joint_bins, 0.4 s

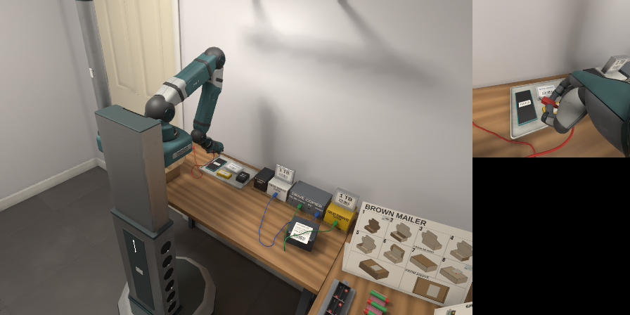R joints 6 58 144 -65 49, 418 0 157, 29 43 -85, 73 -68 -9, 2, tips 18 34 106, 18 57 108, 7 45 63. Torso joints 868. Base. Camera -679 -796 1005, 72 43 -54, 54 -84 6

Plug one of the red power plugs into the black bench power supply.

184 134 129 128 136 0 128 128 128 128 128 128 128 128 128 128 128 128 128
